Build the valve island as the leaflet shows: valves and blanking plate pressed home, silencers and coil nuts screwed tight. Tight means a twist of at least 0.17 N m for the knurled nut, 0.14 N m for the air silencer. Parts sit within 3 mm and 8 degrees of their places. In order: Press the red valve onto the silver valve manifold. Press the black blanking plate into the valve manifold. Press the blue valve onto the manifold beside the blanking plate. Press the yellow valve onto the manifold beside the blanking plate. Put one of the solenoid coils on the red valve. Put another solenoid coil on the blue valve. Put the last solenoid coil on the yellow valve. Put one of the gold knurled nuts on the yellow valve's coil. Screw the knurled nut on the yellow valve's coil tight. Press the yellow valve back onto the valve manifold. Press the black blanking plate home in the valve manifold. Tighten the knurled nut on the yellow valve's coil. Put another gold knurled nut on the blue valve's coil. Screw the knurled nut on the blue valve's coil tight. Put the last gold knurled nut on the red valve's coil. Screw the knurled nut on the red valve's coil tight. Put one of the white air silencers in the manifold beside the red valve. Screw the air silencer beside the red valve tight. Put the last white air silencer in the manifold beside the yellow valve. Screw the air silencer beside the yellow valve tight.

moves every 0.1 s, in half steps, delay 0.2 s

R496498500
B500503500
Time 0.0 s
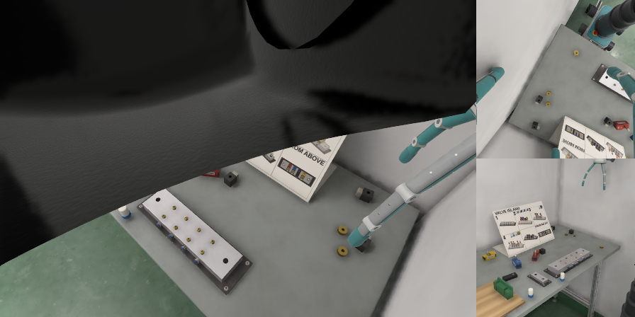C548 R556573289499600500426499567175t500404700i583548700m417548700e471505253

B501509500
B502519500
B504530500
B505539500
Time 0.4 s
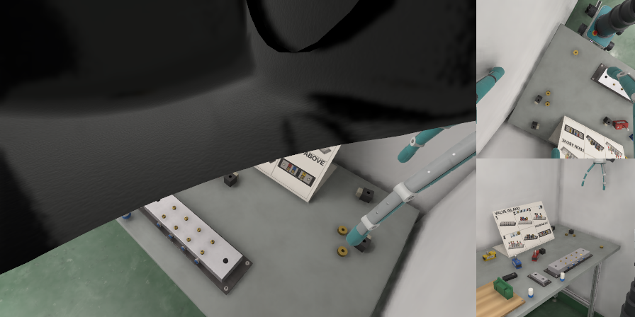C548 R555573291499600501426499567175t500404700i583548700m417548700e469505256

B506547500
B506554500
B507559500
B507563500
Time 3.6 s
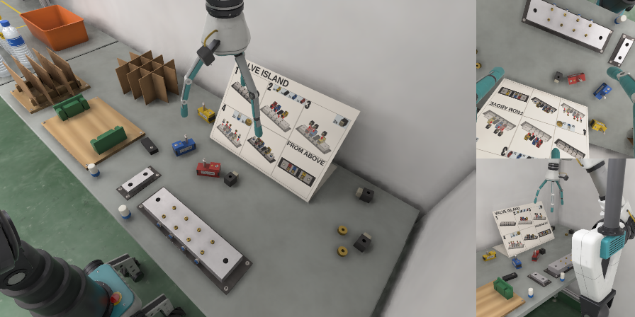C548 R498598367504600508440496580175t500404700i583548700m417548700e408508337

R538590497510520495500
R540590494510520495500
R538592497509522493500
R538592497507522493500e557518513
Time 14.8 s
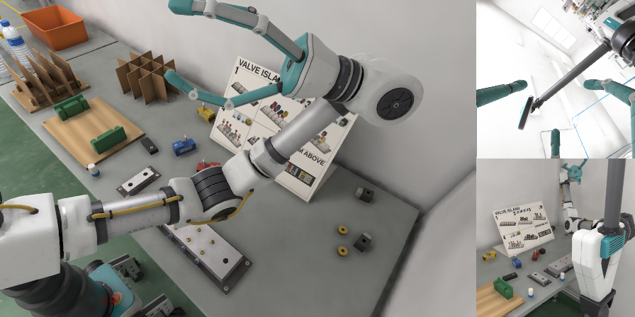C548 R482539334404473505489520403100t500443699i549528699m451528699e488621329

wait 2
R496498500
R495512511492504497500e510508473
R495534529479510492500e517524442
R498558540467514489500e522536414
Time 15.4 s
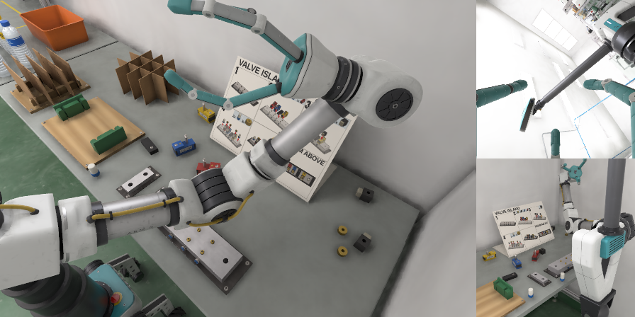C548 R482539334404474506489520403100t500443699i549528699m451528699e488622328

R502572544461516489500e525536401
R507580537459518490500e524532391
R510586527457518490500e521526382
R516594519457516490500e519518374
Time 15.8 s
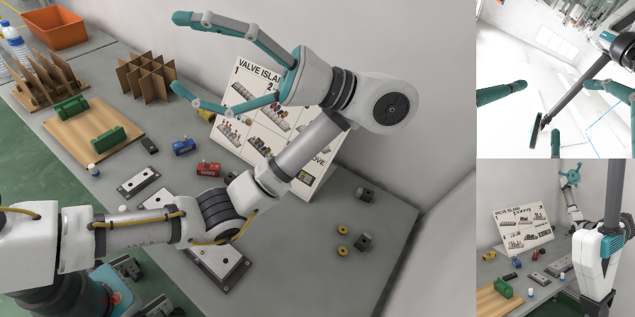C548 R483549342403481518482501402100t500443699i549528699m451528699e492628312

R519604514457516490500e515510372
R517606513457514488500e511500380
R513596511459514488500e509490397
R490576525466508481500e511474423
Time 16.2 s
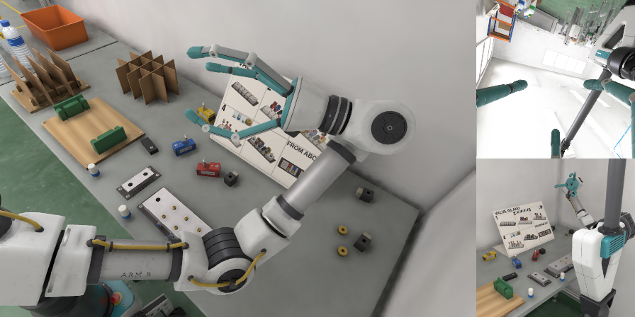C548 R486568346405493531472477407100t500443699i549528699m451528699e494631290

R460554550477500472500e518458454
R432540572489492463500e522442482
R419534584492488459500e524434500
R419532580494486456500e522436518
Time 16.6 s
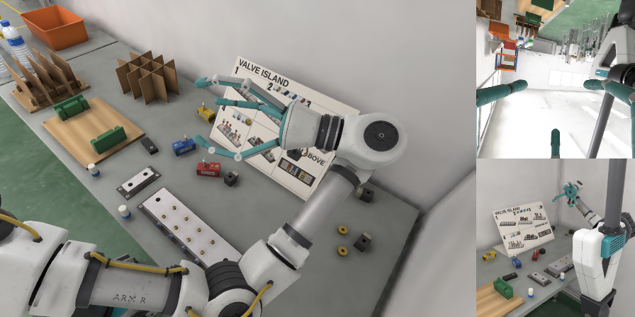C548 R484583352406511533465464413100t500443699i549528699m451528699e497625281

R424534573496486456500e520442526
R432536564498486456500e515448535
R439538558498488456500e513448531
R444534547498488456500e511448531
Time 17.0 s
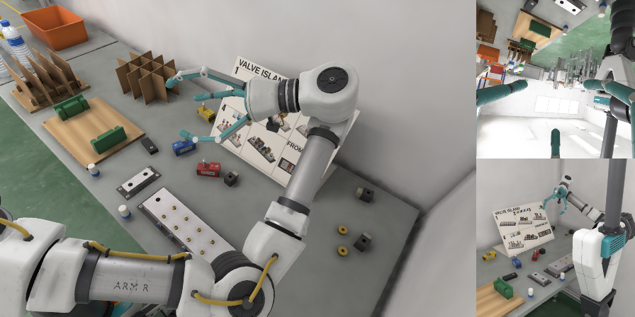C548 R471591366410536524465470411100t500443699i549528699m451528699e500614285

R451536541498488456500e510444527
R459536534498486456500e508444525
R464534529498486454500e508440521
R472534525500486454500e506444520
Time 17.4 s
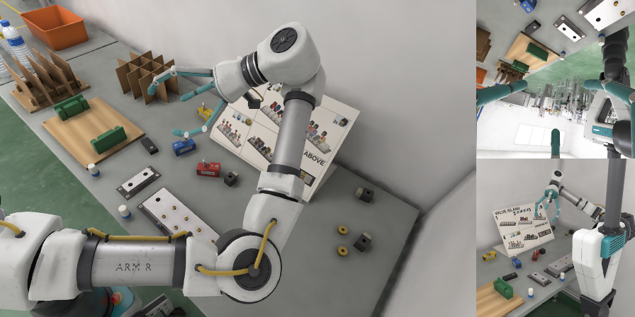C548 R463600374421560515465478409100t500443699i549528699m451528699e502605291

R478536522500488454500e503442516
R488534519500488456500e501444514
R493532515500488456500e501440510
R503530512500486456500e499442510
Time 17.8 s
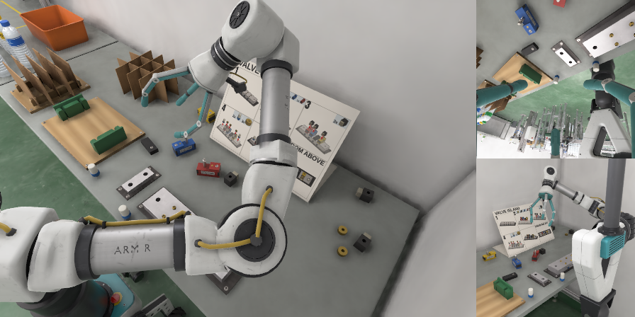C548 R460608378440579509469486406100t500443699i549528699m451528699e503594295

R509528509500486454500e499438506
R515524507498488454500e497440506
R522520504498488454500e494436503
R530514503498488456500e492438501
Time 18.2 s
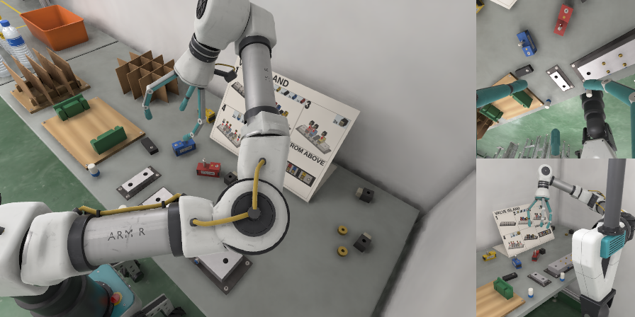C548 R463615380463593504474494404100t500443699i549528699m451528699e503583298

R536510501498486456500e491436495
R540524500498488460500e493454493
R543552508499492470500
R537582515500496482500
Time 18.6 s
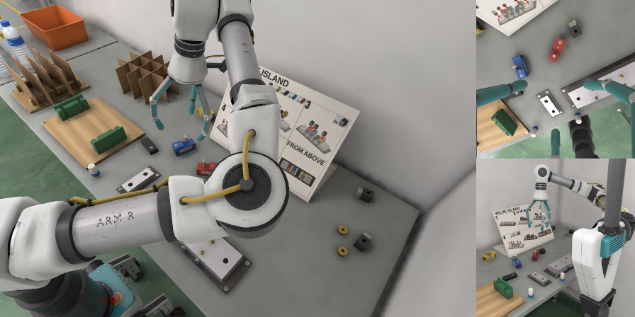C548 R470618380489599500481498402100t500443699i549528699m451528699e501572298

R530604515
R519608514
R511592511
R505562508
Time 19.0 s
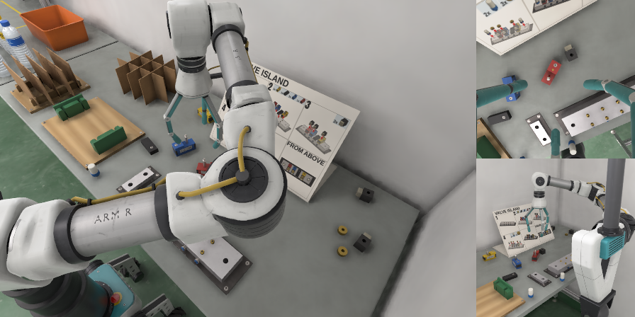C548 R478633382499600500483500401100t500443699i549528699m451528699e502577298

R498530504
R498510500
Re500496496
hold
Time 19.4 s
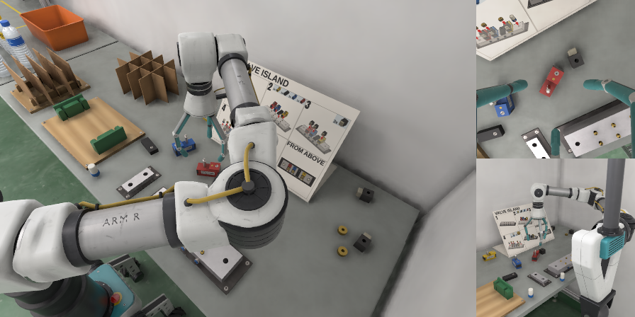C548 R479644383500600500483500401100t500443699i549528699m451528699e502581298

hold
hold
R496504500t500506500i495497500m505497500
R496512500500498500500t500512500i490494500m510495500
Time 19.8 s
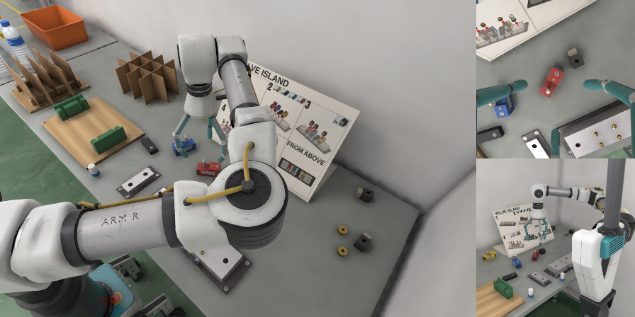C548 R480644383500600500483500401100t500443699i549528699m451528699e502580298

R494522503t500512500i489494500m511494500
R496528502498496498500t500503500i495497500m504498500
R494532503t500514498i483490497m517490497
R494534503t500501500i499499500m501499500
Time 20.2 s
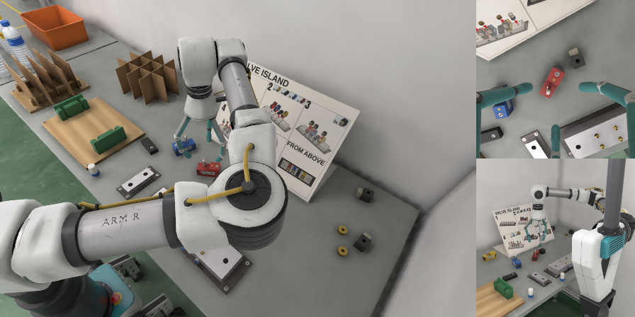C548 R479647384500600500484500401076t500455699i539522699m461522699e502582299

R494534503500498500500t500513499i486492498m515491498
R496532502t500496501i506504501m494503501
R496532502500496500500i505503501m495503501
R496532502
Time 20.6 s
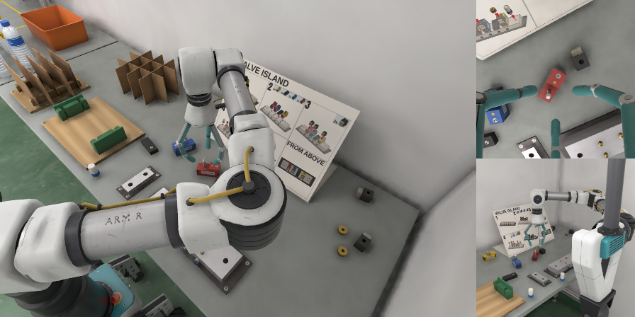C548 R479653384500600499486499401052t500465699i528516698m473516698e503584299

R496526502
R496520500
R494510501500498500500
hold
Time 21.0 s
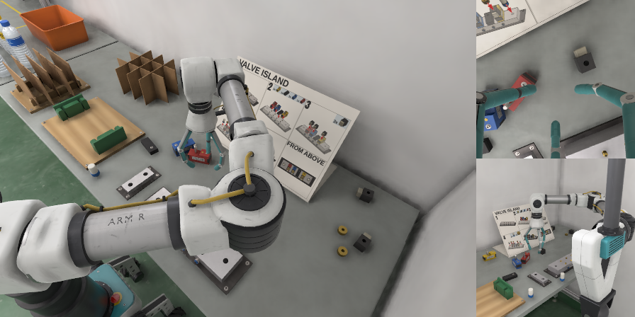C548 R479659385500600499487499401069t500459699i535520699m465520700e503587300

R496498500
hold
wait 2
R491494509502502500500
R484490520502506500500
